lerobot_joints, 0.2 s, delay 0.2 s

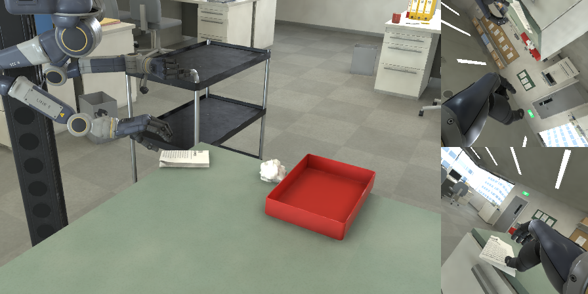R joints 11 -66 6 123 -17 26 20, 284 -242 60, 70 -8 -71, 70 -9 71, 41, tips 15 19 125, 21 75 125, 4 75 125, -13 75 121, -27 78 109. L joints -40 -32 36 120 -70 37 5, 417 110 162, 99 -17 1, 17 98 -9, 26, tips 15 -19 124, 15 -75 125, 6 -44 74, -10 -40 66, -21 -39 59. Torso joints 605. Camera 174 -1432 629, 21 87 -44, 97 -22 3
{"right_j1.pos": 11.0, "right_j2.pos": -65.7, "right_j3.pos": 6.3, "right_j4.pos": 123.0, "right_j5.pos": -17.1, "right_j6.pos": 26.1, "right_j7.pos": 20.5, "right_grip.pos": 43, "right_thumb_x.pos": 14.6, "right_thumb_y.pos": 18.6, "right_thumb_z.pos": 124.5, "right_index_x.pos": 21.4, "right_index_y.pos": 74.7, "right_index_z.pos": 125.3, "right_middle_x.pos": 3.7, "right_middle_y.pos": 74.7, "right_middle_z.pos": 125.1, "right_ring_x.pos": -13.0, "right_ring_y.pos": 75.2, "right_ring_z.pos": 121.4, "right_little_x.pos": -27.3, "right_little_y.pos": 77.8, "right_little_z.pos": 109.1, "left_j1.pos": -39.9, "left_j2.pos": -32.2, "left_j3.pos": 36.1, "left_j4.pos": 120.4, "left_j5.pos": -70.5, "left_j6.pos": 37.5, "left_j7.pos": 4.7, "left_grip.pos": 27, "left_thumb_x.pos": 15.1, "left_thumb_y.pos": -19.0, "left_thumb_z.pos": 124.3, "left_index_x.pos": 14.9, "left_index_y.pos": -75.3, "left_index_z.pos": 125.5, "left_middle_x.pos": 6.2, "left_middle_y.pos": -43.8, "left_middle_z.pos": 74.0, "left_ring_x.pos": -10.2, "left_ring_y.pos": -40.3, "left_ring_z.pos": 65.9, "left_little_x.pos": -21.1, "left_little_y.pos": -39.5, "left_little_z.pos": 59.1, "t1.pos": 605.4}

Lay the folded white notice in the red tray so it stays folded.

{"right_j1.pos": 11.4, "right_j2.pos": -64.4, "right_j3.pos": 6.1, "right_j4.pos": 120.3, "right_j5.pos": -17.0, "right_j6.pos": 27.5, "right_j7.pos": 19.9, "right_grip.pos": 43, "right_thumb_x.pos": 14.8, "right_thumb_y.pos": 18.3, "right_thumb_z.pos": 124.5, "right_index_x.pos": 21.3, "right_index_y.pos": 74.8, "right_index_z.pos": 125.2, "right_middle_x.pos": 3.7, "right_middle_y.pos": 74.3, "right_middle_z.pos": 125.0, "right_ring_x.pos": -13.0, "right_ring_y.pos": 75.4, "right_ring_z.pos": 121.4, "right_little_x.pos": -27.3, "right_little_y.pos": 78.0, "right_little_z.pos": 109.1, "left_j1.pos": -39.9, "left_j2.pos": -32.2, "left_j3.pos": 36.1, "left_j4.pos": 120.4, "left_j5.pos": -70.5, "left_j6.pos": 37.4, "left_j7.pos": 4.7, "left_grip.pos": 27, "left_thumb_x.pos": 15.2, "left_thumb_y.pos": -18.8, "left_thumb_z.pos": 124.3, "left_index_x.pos": 14.7, "left_index_y.pos": -75.5, "left_index_z.pos": 125.5, "left_middle_x.pos": 6.2, "left_middle_y.pos": -43.9, "left_middle_z.pos": 73.4, "left_ring_x.pos": -10.2, "left_ring_y.pos": -40.3, "left_ring_z.pos": 65.7, "left_little_x.pos": -21.6, "left_little_y.pos": -39.6, "left_little_z.pos": 58.3, "t1.pos": 605.4}
